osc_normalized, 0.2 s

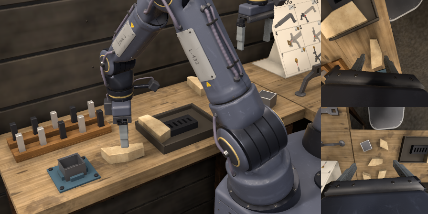R 403 -190 229, 0 0 -100, 0 100 0, 110. L 419 292 67, 0 0 -100, -85 53 0, 56. Base. Camera -380 748 644, 71 -52 -47, -60 -80 -3

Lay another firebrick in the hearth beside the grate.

[0.000, 0.002, 0.000, 0.000, 0.000, 0.000, -1.00, -0.009, 0.057, -0.033, -0.003, 0.001, 0.122, -0.02, 0.000, 0.000, 0.000]
